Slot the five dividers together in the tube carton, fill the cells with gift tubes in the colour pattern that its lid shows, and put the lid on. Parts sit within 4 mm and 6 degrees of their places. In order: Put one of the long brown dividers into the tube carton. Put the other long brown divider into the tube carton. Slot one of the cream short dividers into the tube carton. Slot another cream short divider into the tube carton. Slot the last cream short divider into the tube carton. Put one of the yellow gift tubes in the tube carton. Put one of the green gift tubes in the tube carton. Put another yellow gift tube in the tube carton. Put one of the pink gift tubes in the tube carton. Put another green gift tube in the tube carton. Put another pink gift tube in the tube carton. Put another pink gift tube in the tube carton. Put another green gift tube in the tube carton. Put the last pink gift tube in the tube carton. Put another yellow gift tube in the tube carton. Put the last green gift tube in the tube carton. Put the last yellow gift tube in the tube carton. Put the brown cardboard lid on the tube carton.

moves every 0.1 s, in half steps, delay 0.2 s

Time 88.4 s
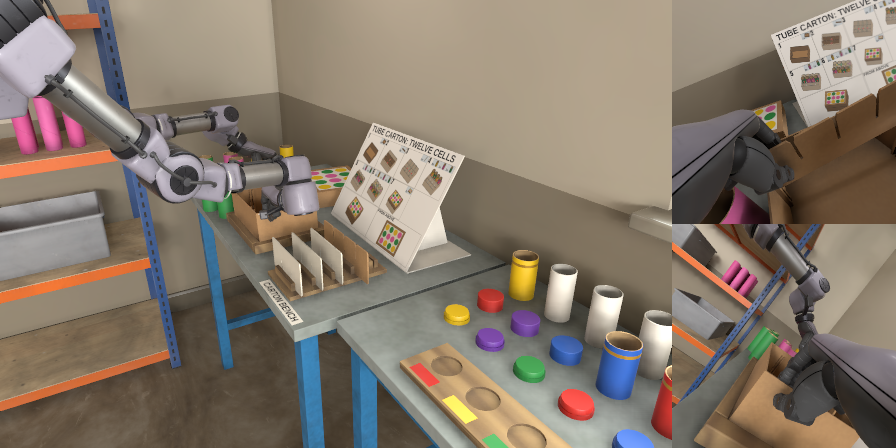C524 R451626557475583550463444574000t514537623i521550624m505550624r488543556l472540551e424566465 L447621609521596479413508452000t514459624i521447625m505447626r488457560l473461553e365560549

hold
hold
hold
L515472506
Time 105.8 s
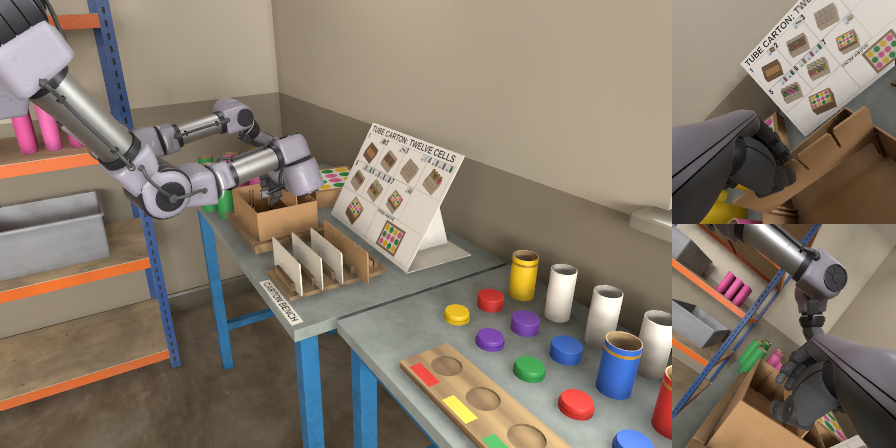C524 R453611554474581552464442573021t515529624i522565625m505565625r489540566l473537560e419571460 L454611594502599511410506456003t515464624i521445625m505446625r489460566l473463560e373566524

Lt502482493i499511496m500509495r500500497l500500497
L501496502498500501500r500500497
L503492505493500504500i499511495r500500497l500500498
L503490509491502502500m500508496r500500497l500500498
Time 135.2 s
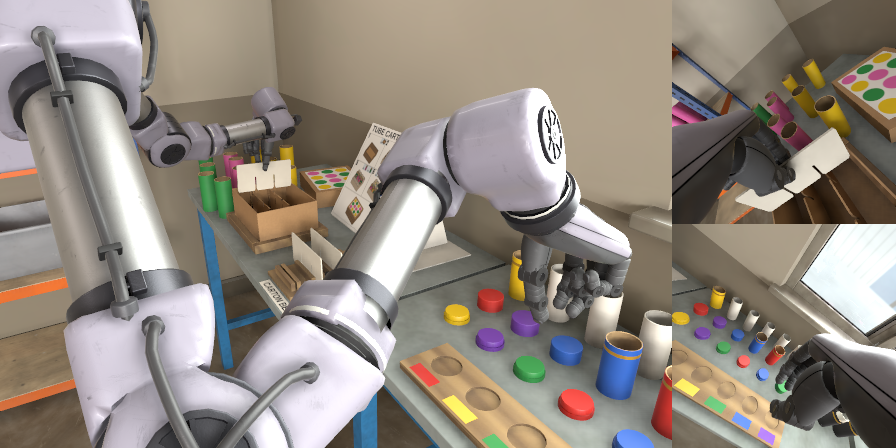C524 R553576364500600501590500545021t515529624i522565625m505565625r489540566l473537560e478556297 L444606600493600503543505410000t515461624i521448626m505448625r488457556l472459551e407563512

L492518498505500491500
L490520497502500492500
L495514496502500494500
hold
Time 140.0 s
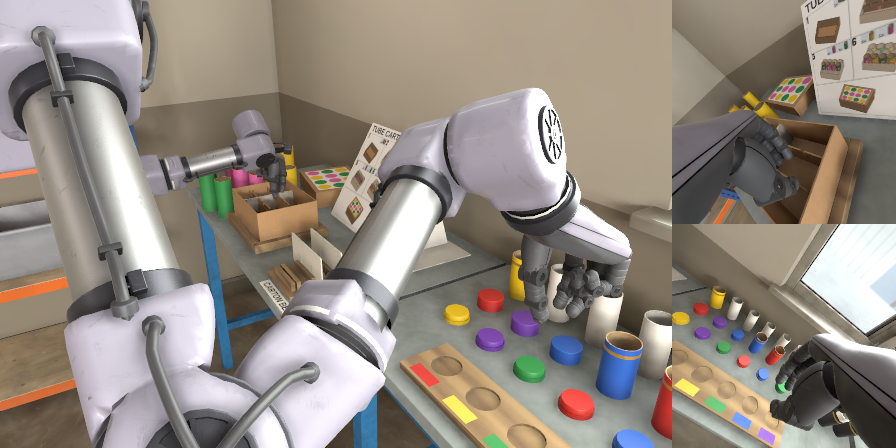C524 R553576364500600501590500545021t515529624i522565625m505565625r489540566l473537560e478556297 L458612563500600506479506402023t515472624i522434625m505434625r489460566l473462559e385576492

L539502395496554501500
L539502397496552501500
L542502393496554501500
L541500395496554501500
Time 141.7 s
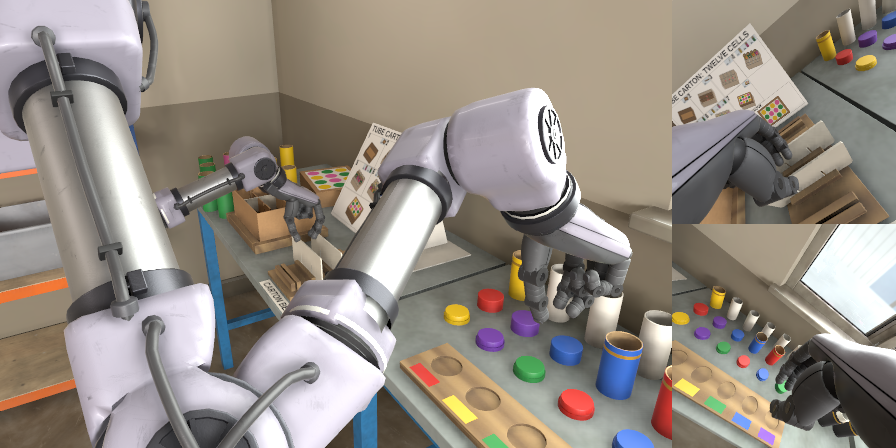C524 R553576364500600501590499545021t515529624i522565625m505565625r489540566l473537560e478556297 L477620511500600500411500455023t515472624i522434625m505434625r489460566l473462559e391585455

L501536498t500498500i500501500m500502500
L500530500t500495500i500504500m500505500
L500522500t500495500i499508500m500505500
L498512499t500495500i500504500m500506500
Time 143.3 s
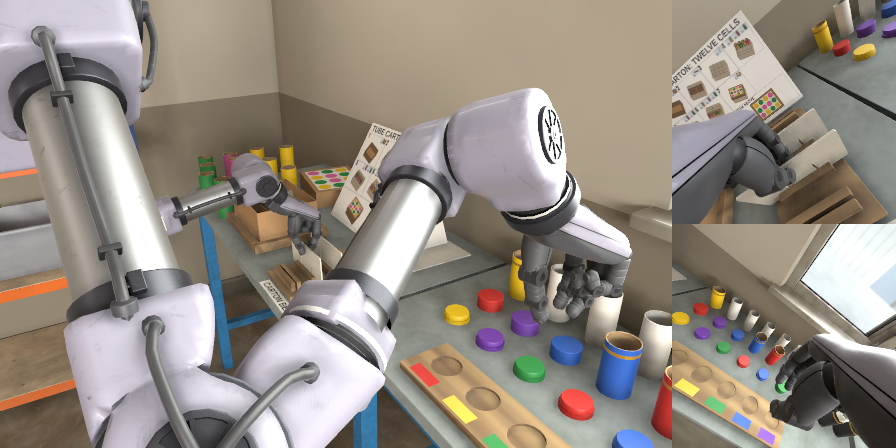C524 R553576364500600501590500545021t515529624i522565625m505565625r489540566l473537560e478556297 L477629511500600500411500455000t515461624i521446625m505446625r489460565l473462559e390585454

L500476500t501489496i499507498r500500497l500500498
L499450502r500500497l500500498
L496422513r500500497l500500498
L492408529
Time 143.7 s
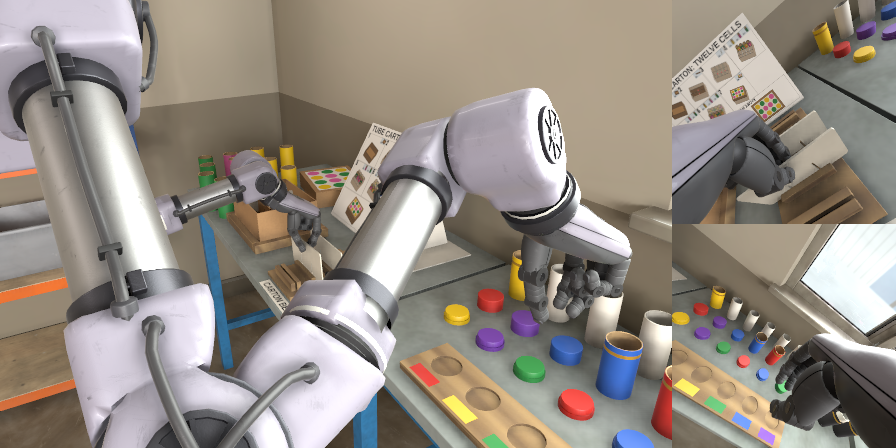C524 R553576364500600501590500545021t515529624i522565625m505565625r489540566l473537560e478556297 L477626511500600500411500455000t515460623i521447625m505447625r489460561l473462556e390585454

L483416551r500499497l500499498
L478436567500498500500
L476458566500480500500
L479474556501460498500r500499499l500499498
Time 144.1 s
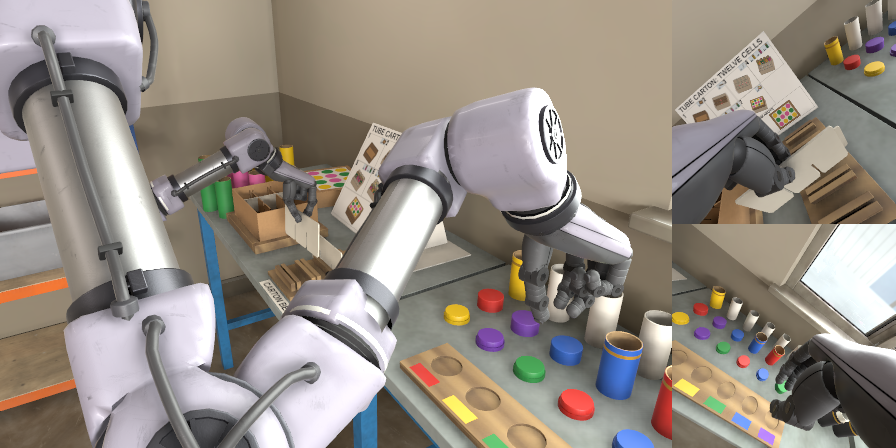C524 R553576364500600501590499545021t515529624i522565625m505565625r489540566l473537560e478556297 L475610518500600500411500454000t515460624i521447625m505448625r488459558l473462554e389585464

L482486553502448499500
L480488561502442499500
L477488572504440499500r500499499l500499499
L473490578504440499500
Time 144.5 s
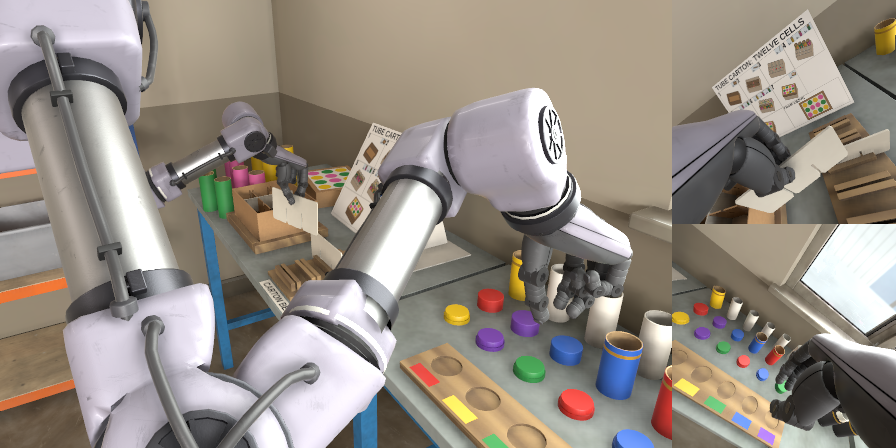C524 R553576364500600501590500545021t515529624i522565625m505565625r489540566l473537560e478556297 L471604530501600501427501432000t515460624i521447625m505448625r488458557l472461552e385582475

L469496583504440501500
L470498589504440501500
L469498593504440499500
L470498587504440499500
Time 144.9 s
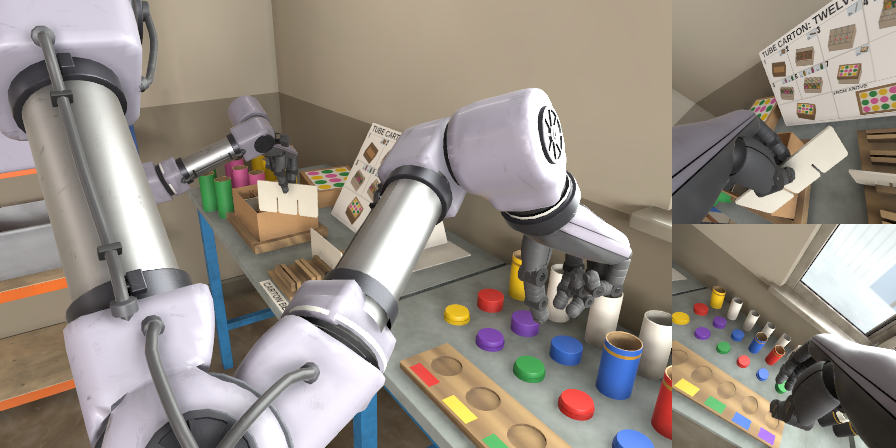C524 R553576364500600501590499545021t515529624i522565625m505565625r489540566l473537560e477556297 L465603546500600503462503408000t515460624i521447625m505448625r488457556l472460551e387580482

L474500576504440499500
L478502569504440499500
L479502563504438499500
L477502564502436501500
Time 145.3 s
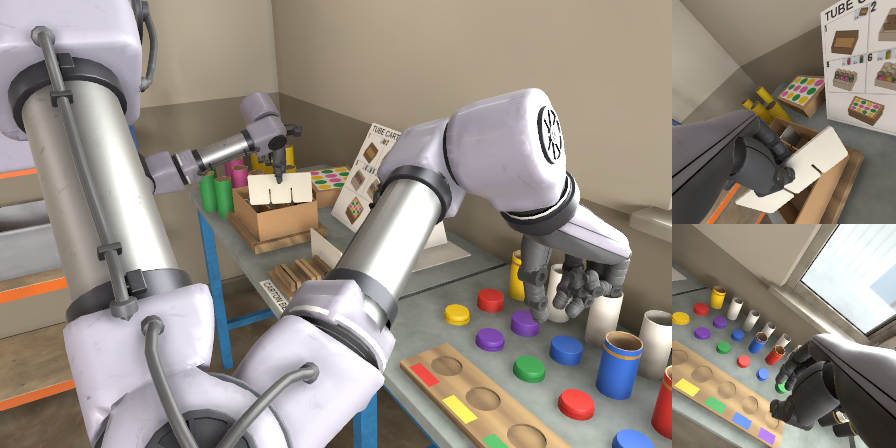C524 R553576364500600501590499545021t515529624i522565625m505565625r489540566l473537560e477556297 L459602564500600505503505400000t515460624i521447625m505448625r488457556l472460551e392577491

L474500576502450501500
L471500585502470501500
L473502578
L480502555502496501500
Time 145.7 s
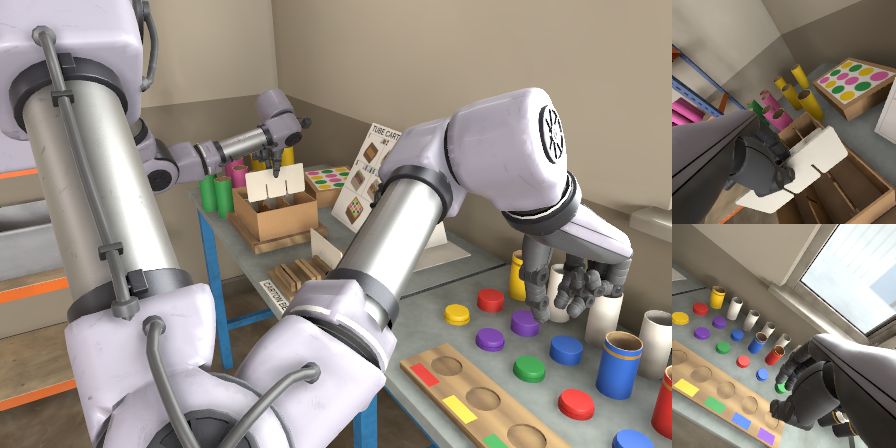C524 R553576364500600501590499545021t515529624i522565625m505565625r489540566l473537560e477556297 L454603578499600506540506408000t515460624i521447625m505448625r488457556l472460551e402573498

L492502527
hold
hold
hold
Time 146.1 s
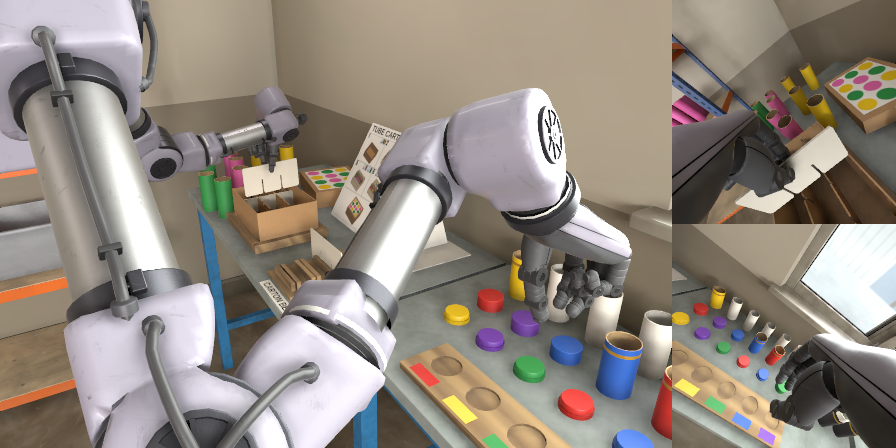C524 R553576364500600501590499545021t515529624i522565625m505565625r489540566l473537560e478556297 L451603588498600506543507410000t515460624i521447625m505448625r488457556l472460551e403568505

hold
L502506499498506508500
L502510499498510514500
L504514499497508512500
L504516501498504508500
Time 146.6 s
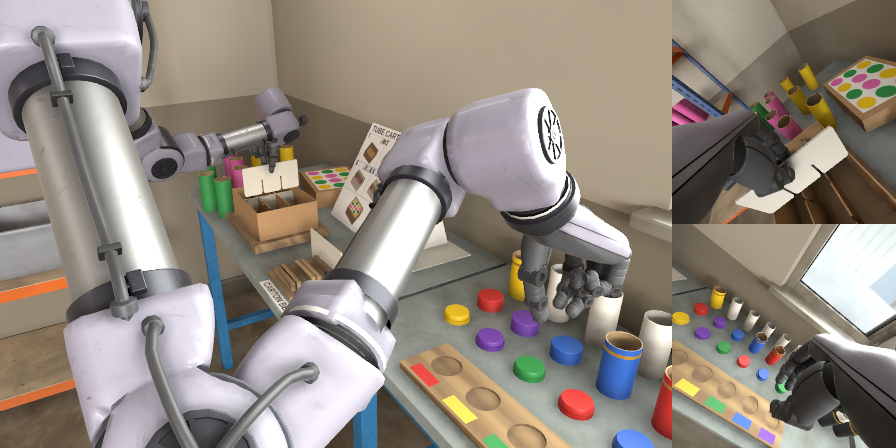C524 R553576364500600501590500545021t515529624i522565625m505565625r489540566l473537560e478556297 L451604588495600506540507409000t515460624i521447625m505448625r488457556l472460551e404569505

L503512503
L503508503500500500500
L500510500501500496500
L497514497504500493500
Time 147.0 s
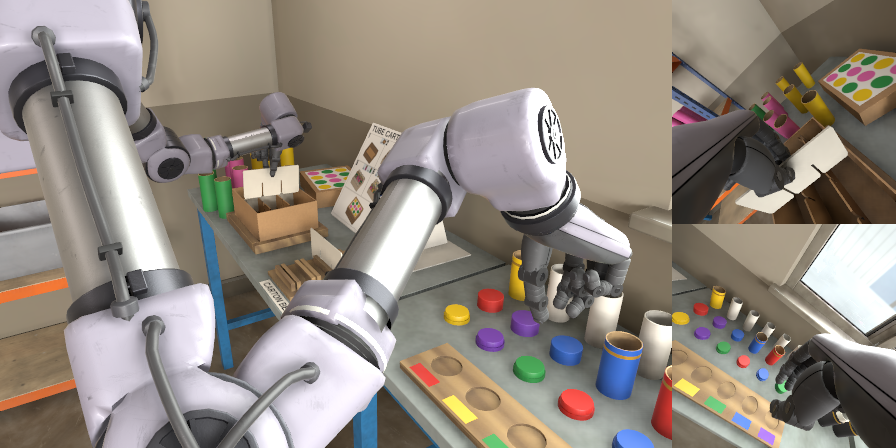C524 R553576364500600501590499545021t515529624i522565625m505565625r489540566l473537560e478556297 L451606588490599505538508408000t515460624i521447625m505448625r488457556l472460551e407569504

L493518496504500493500
L493520496504500493500
hold
hold
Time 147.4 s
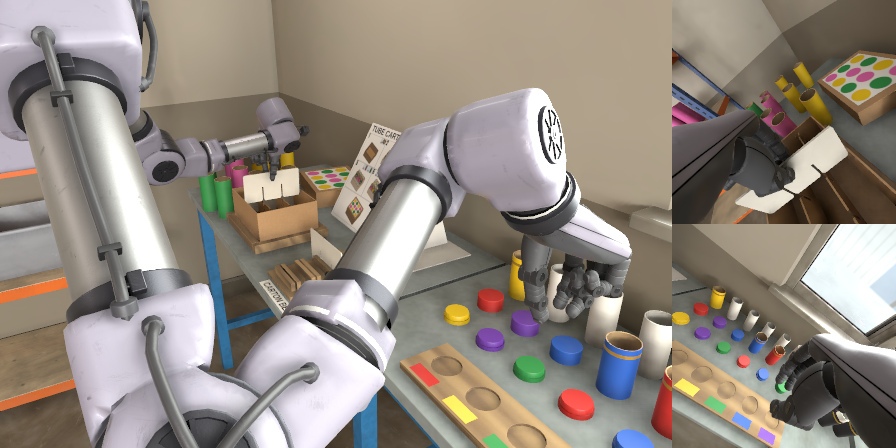C524 R553576364500600501590500545021t515529624i522565625m505565625r489540566l473537560e478556297 L451609587495600507538509408000t515460624i521447625m505448625r488457556l472460551e405570503

hold
hold
L499514502500498500500
L501530504
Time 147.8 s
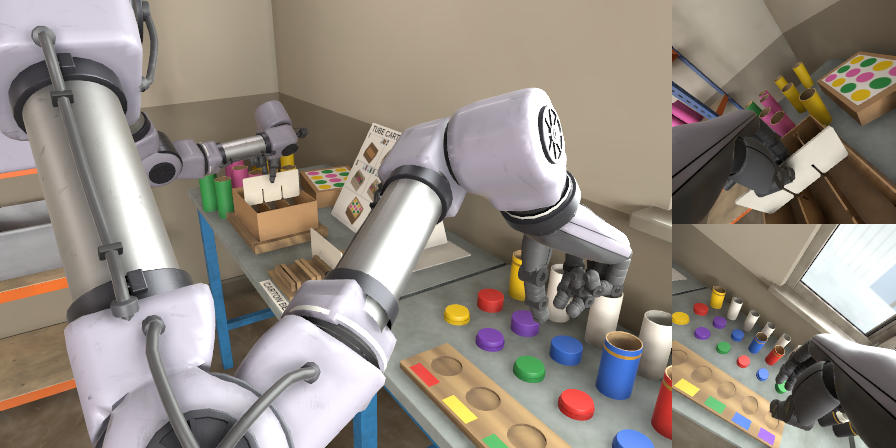C524 R553576364500600501590499545021t515529624i522565625m505565625r489540566l473537560e478556297 L451610587496600508538509408000t515460624i521447625m505448625r488457556l472460551e403570503

L501546502
L502558501
L501564498
L500562500
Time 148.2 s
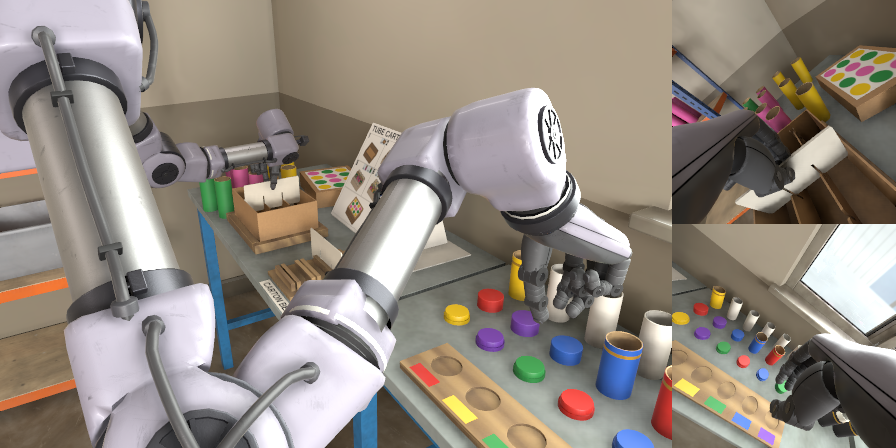C524 R553576364500600501590500545021t515529624i522565625m505565625r489540566l473537560e478556297 L451617588496600508539509408000t515460624i521447625m505448625r488457556l472460551e405571502

L500554500
L500542500t502489496m500506496
L500524500
hold
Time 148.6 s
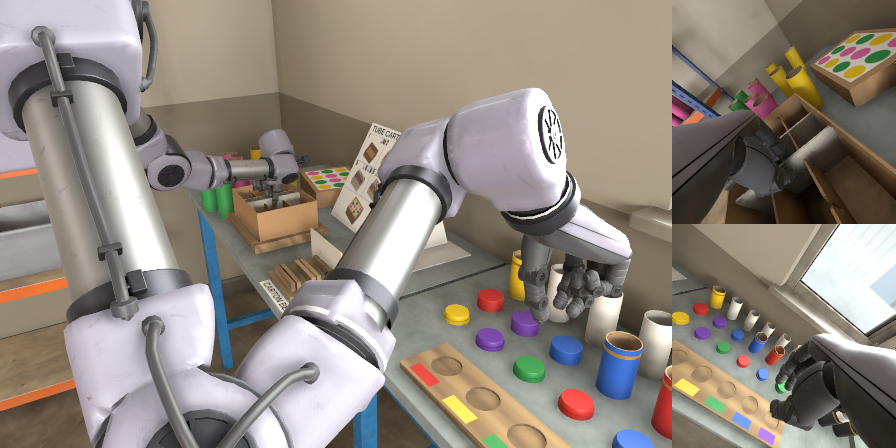C524 R553576364500600501590500545021t515529624i522565625m505565625r489540566l473537560e478556297 L451629588496600508539509408000t515460624i521447625m505448625r488457556l472460551e409572499

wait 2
Lt501494499i500503499m500503499
Lt500501500i500501500m500501500
Li500499500m500499500
hold
Lt500500499i500499500m500498500
Lt500501500i500498500
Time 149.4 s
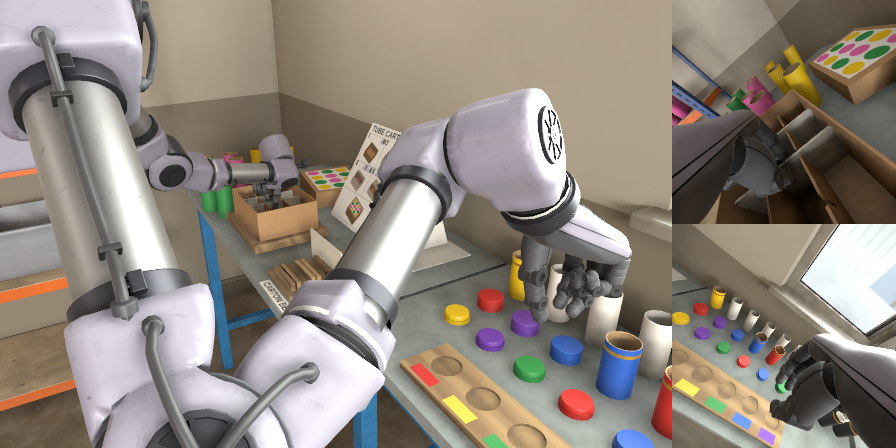C524 R553576364500600501590500545021t515529624i522565625m505565625r489540566l473537560e477556297 L451631588496600508539509408001t515463624i521446625m505447625r488457556l472460551e410572499

Lt500505500i501494500m500495500
Lt500508500i501491499m500491500r500502505l500501504
L500500500t500507501i501493500r500501505
Lt500503501m500495501r500501505l500501504
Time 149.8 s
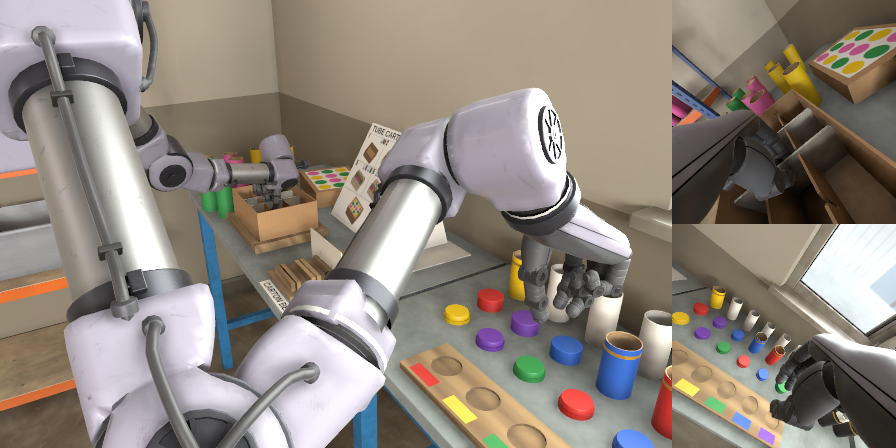C524 R553576364500600501590500545021t515529624i522565625m505565625r489540566l473537560e478556297 L451631588496600508539509408007t515465624i521442625m505444624r488457556l472460551e410572499

Lr500501505l500501504
Lr500501505l500501504
L500488500r500501504l500501503
L500466500
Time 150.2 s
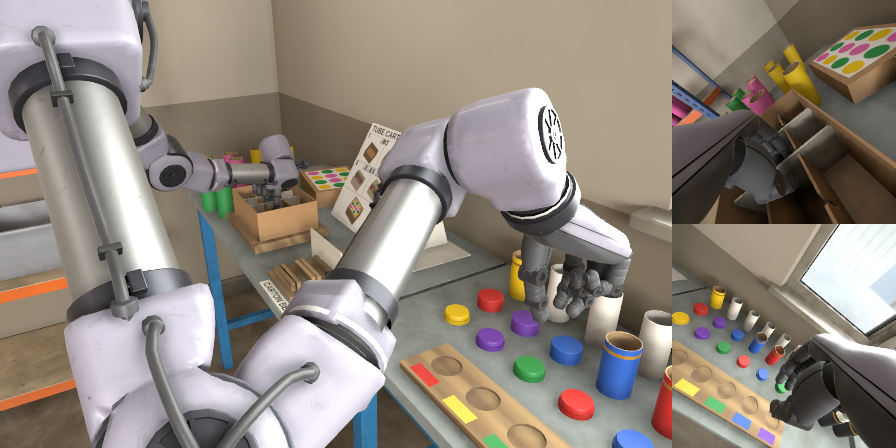C524 R553576364500600501590499545021t515529624i522565625m505565625r489540566l473537560e478556297 L451631588496600508539509408018t515470625i522437625m505437625r489459563l473462557e410572499

L501440498
L503418497
L504424493498502499500t500502500i500498500m500498500
L505448489498508499500
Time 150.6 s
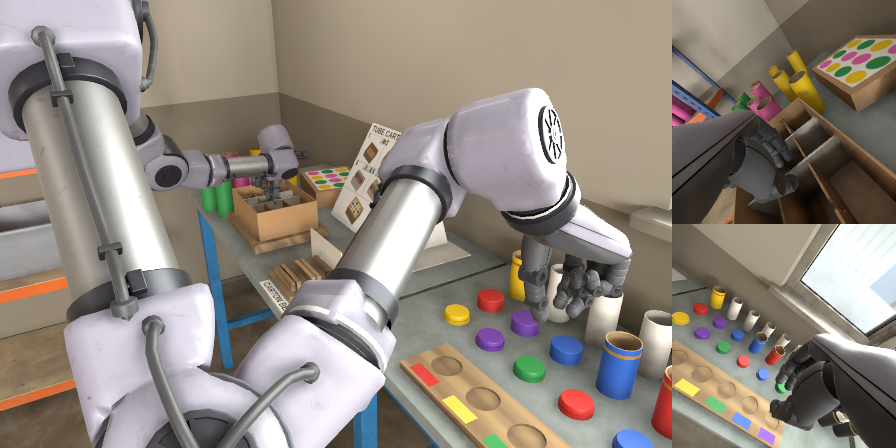C524 R553576364500600501590500545021t515529624i522565625m505565625r489540566l473537560e478556297 L451622587496600508539509408018t515470625i522437625m505437625r489460566l473462559e407572500

L514472473498518501500i500498500m500498500
L528488448498534501500
L541498424496546501500
L545502411496554501500
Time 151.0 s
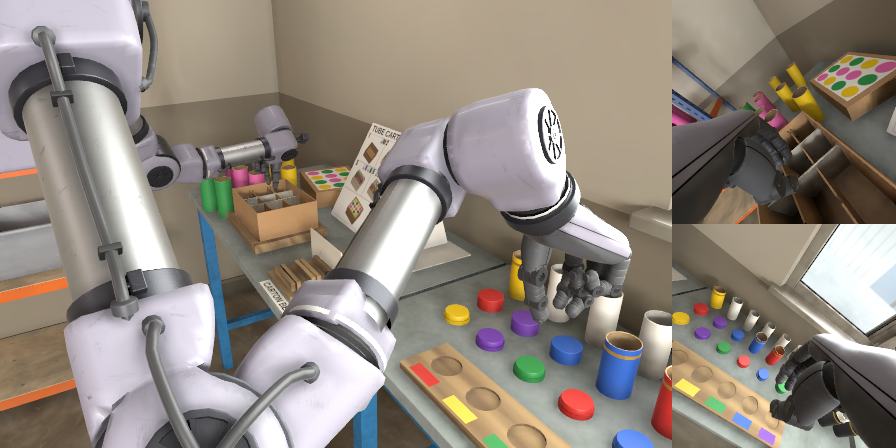C524 R553576365500600501590500545021t515529624i522565625m505565625r489540566l473537560e478556297 L453613584497600508531508405022t515472625i522435625m505435625r489460566l473462559e403572500

L549500406496558501500
L551500405496558501500
L551500405496558501500
L554502403496560501500
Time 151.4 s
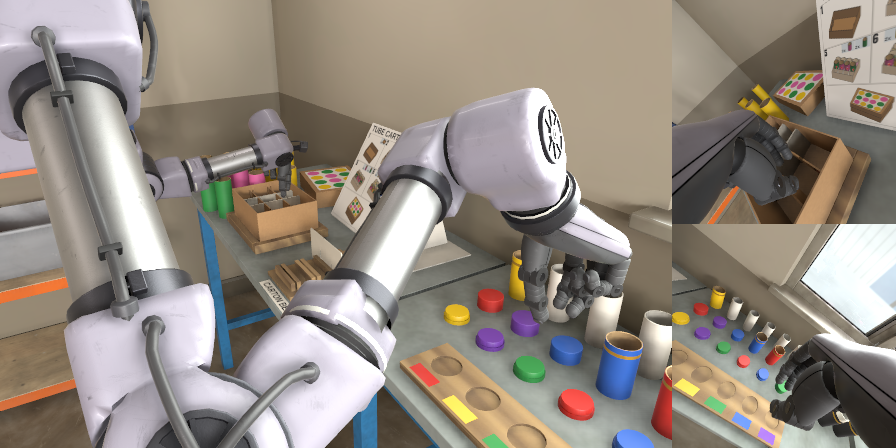C524 R553576364500600501590500545021t515529624i522565625m505565625r489540566l473537560e478556297 L462612566498600506493506400022t515472625i522434625m505434625r489460566l473462559e397577491

L550502406496558499500
L553500405494558498500
L551500405494560500500
L553500405496560501500
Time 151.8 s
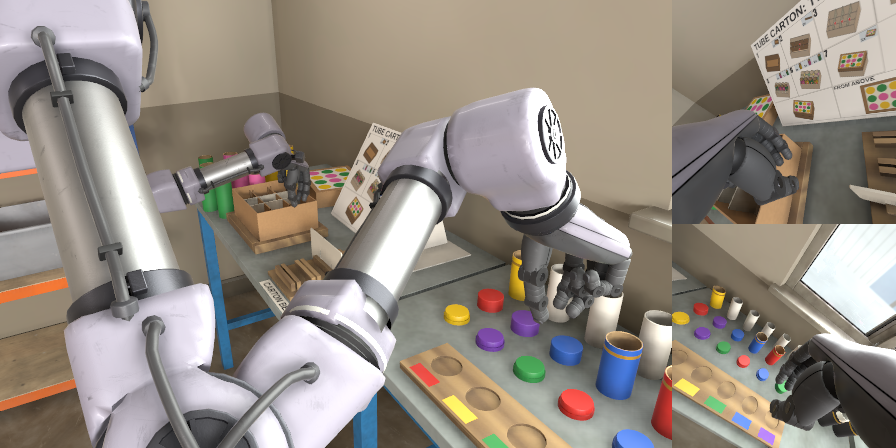C524 R553576364500600501590500545021t515529624i522565625m505565625r489540566l473537560e478556297 L473612546499600505454504411022t515472625i522434625m505434625r489460566l473462559e395582479

L546502414496558501500
L537504430496556501500
L531510444496548501500
L529518450496532499500
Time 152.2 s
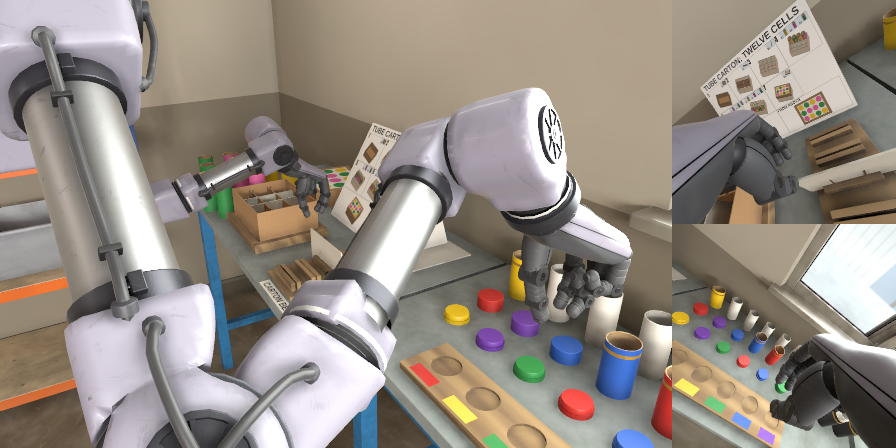C524 R553576364500600501590500545021t515529624i522565625m505565625r489540566l473537560e478556297 L483613528500600502422501437022t515472625i522434625m505434625r489460566l473462559e399584468

L526528455496518499500
L515536469
L506532485
L501518496
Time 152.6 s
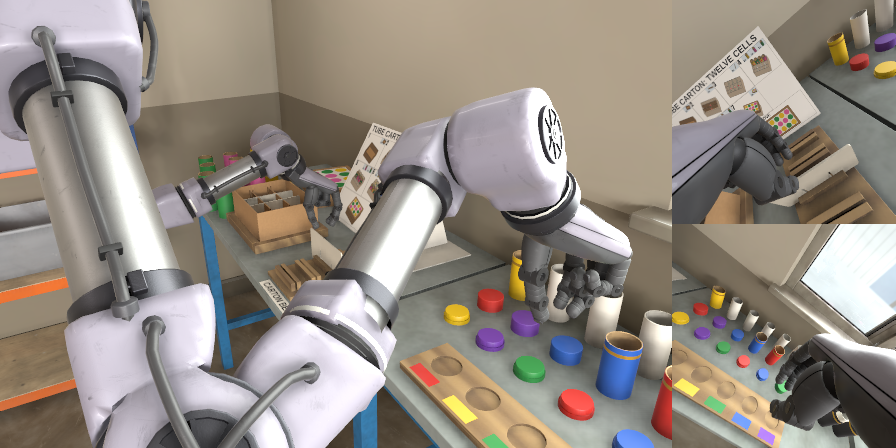C524 R553576364500600501590500545021t515529624i522565625m505565625r489540566l473537560e478556297 L488617518500600500411500455022t515472625i522434625m505434625r489460566l473462559e402585463

hold
hold
hold
L500512500
L500524500
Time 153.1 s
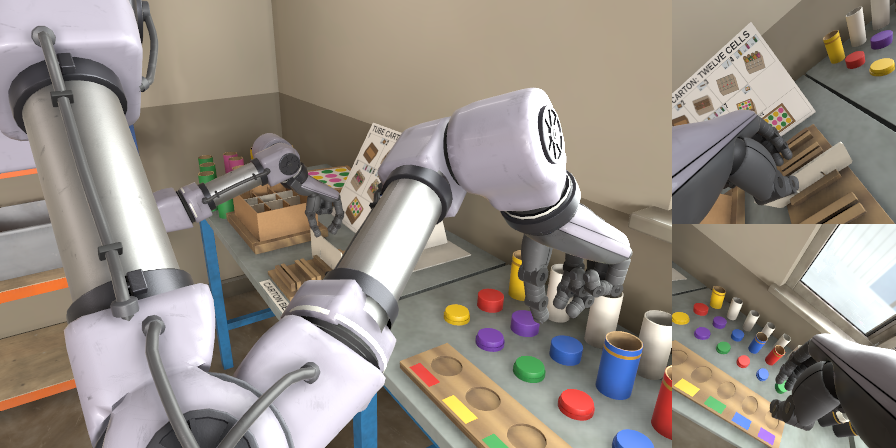C524 R553576364500600501590499545021t515529624i522565625m505565625r489540566l473537560e478556297 L489620517500600500411500455022t515472625i522434625m505434625r489460566l473462559e402585460

L500534500
L500536500t500497500i500502500m500502500
L500530500t500494500i500505500m500505500
L500522500t500494500m500505500
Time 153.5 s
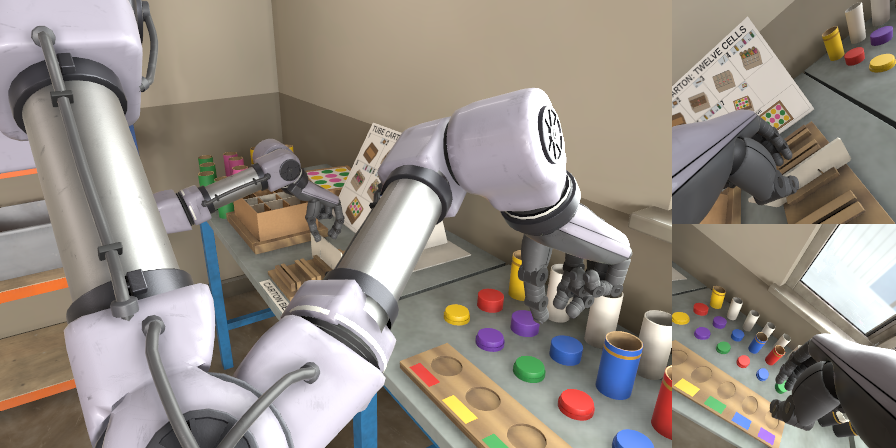C524 R553576364500600501590500545021t515529624i522565625m505565625r489540566l473537560e478556297 L489624517500600500411500455022t515472625i522434625m505434625r489460566l473462559e402585460

Lt500494500i500505500m500506500
L500504500i500505500m500505500
Lt500496498i500502499m500502499
Lt500498500i500501500m500502500
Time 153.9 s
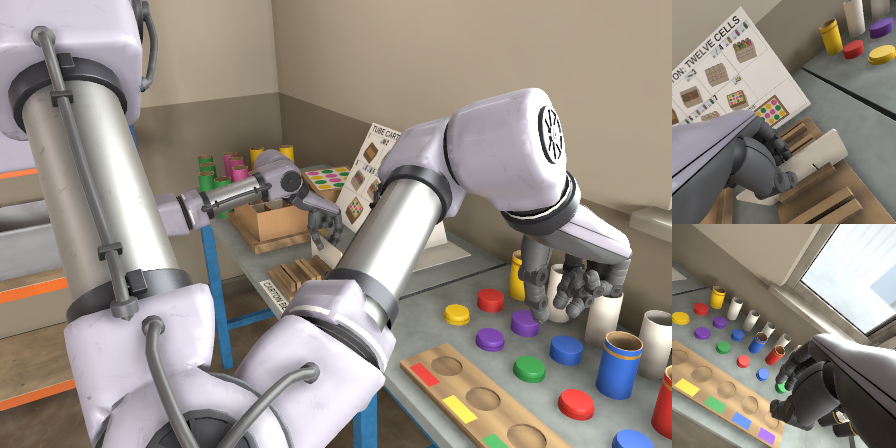C524 R553576364500600501590500545021t515529624i522565625m505565625r489540566l473537560e478556297 L489629517500600500411500455011t515466625i522439625m505440626r489460566l473462559e401585460

L500498500t500496500i500503500m500504500
hold
Lt500495500i500505500m500505500
Lt500500499i500505500m500501500
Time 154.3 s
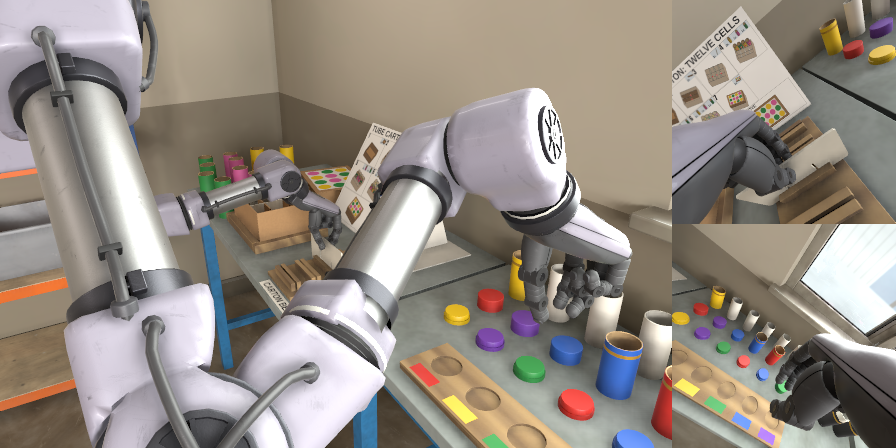C524 R553576364500600501590499545021t515529624i522565625m505565625r489540566l473537560e478556297 L489629517500600500411500455002t515461625i521443625m505445626r489460566l473462559e401585460

Lt500496499i500501500m500502499
Lt501490496i500503498m500504497r500500499l500500499
Lt502484494i500504497m500507496r500500497l500500497
Lt502484494i500506497
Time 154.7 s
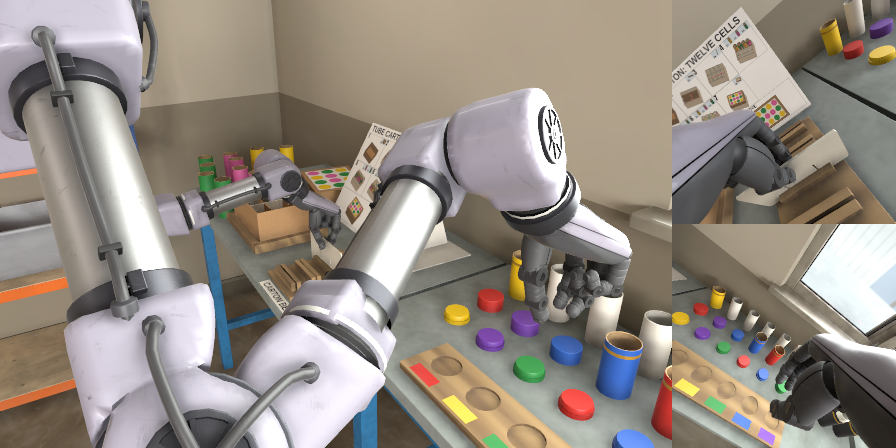C524 R553576364500600501590499545021t515529624i522565625m505565625r489540566l473537560e478556297 L489629517500600500411500455000t515461625i521446626m505446626r489460566l473462559e401585460

L500486500r500500497
L500462500t502486495m500508496r500500497l500500498
L498432506l500500498
L494408515r500500497l500500498
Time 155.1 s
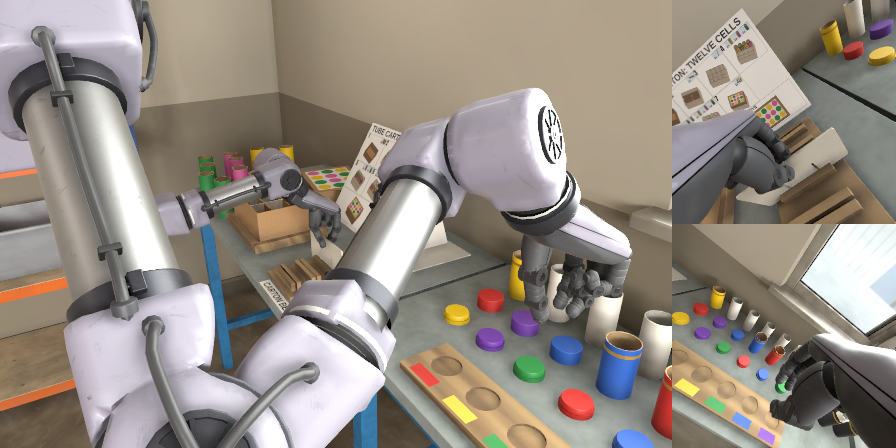C524 R553576364500600501590500545021t515529624i522565625m505565625r489540566l473537560e478556297 L489627517500600500411500455000t515459624i521446625m505446625r489460562l473462556e401585460

L485408529500498500500m500507497r500499497l500499498
L476422545500492500500
L470446552500478500500
L473466548502460501500r500499498l500499498
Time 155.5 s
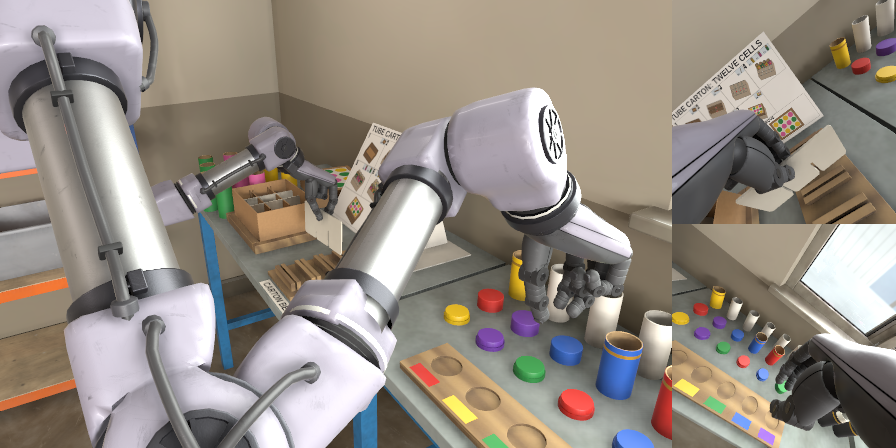C524 R553576364500600501590499545021t515529624i522565625m505565625r489540566l473537560e478556297 L487610521501600500411501454000t515459624i521445625m505446625r488459559l473462553e401585465

L474482545502446499500
L473488548502440499500
L467492561502438499500r500499499l500499499
L462494572504438499500
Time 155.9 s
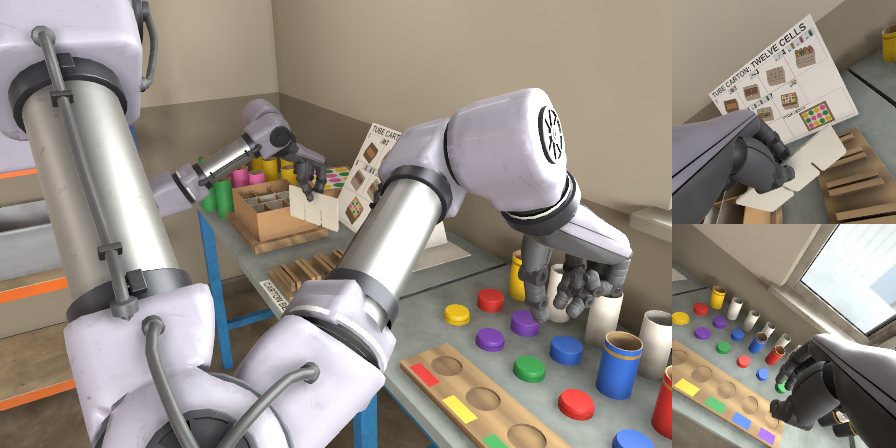C524 R553576364500600501590499545021t515529624i522565625m505565625r489540566l473537560e477556297 L481603531501600501428502430000t515459624i521445625m505446625r488458556l472461551e399584471

L459498576504440499500
L458500577504438499500
L458502579504438501500
L455502581504438501500
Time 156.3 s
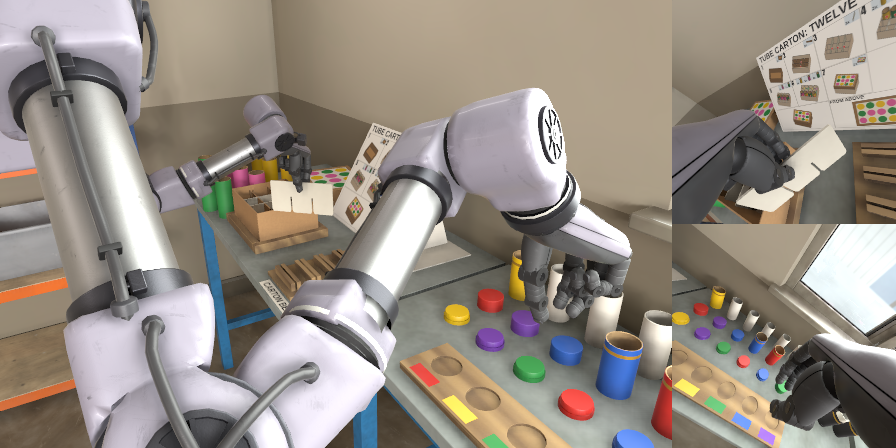C524 R553576364500600501590499545021t515529624i522565625m505565625r489540566l473537560e478556297 L473602545501600503464504407000t515459624i521445625m505446625r488457556l472460551e399582477

L455500581504440499500
L455500581504438499500
L462500572502440499500
L471500556502442499500
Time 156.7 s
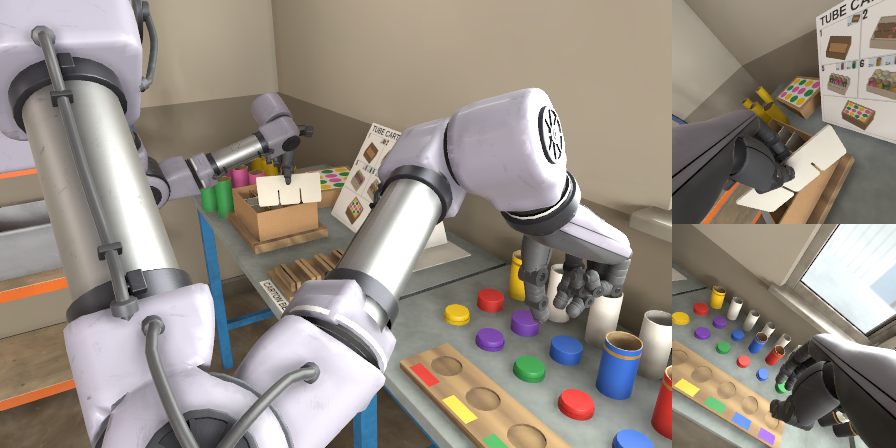C524 R553576364500600501590499545021t515529624i522565625m505565625r489540566l473537560e478556297 L464602561500600506507506400000t515459624i521445625m505446625r488457556l472460551e401579487

L477502541502456501500
L481504536502474501500
L483504528
L491502516
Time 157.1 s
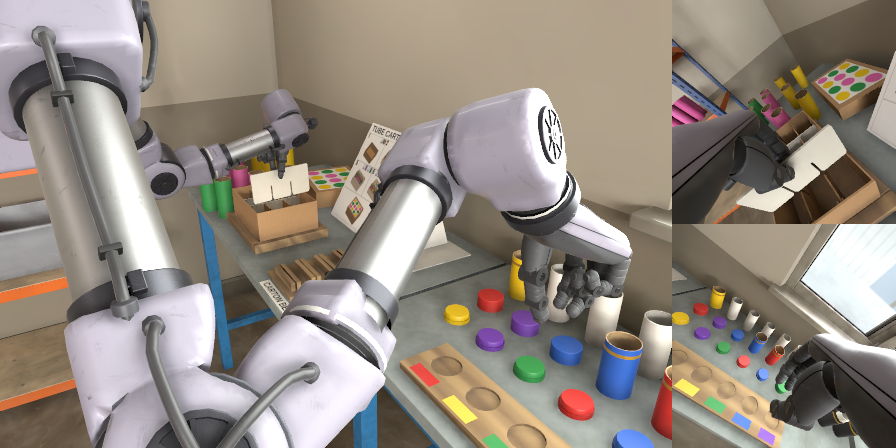C524 R553576364500600501590499545021t515529624i522565625m505565625r489540566l473537560e477556297 L458602573499600507541506409000t515459624i521445625m505446625r488457556l472460551e407574495

hold
hold
hold
hold
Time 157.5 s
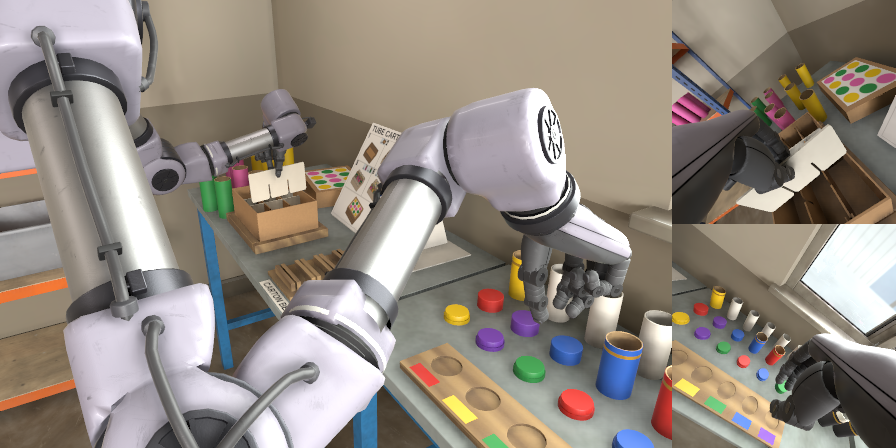C524 R553576364500600501590499545021t515529624i522565625m505565625r489540566l473537560e478556297 L457603576499600507543507410000t515459624i521445625m505446625r488457556l472460551e406573498

L501502496496506507500
L504502495494510513500
L505504497495508511500
L504508499496506507500
L502512501
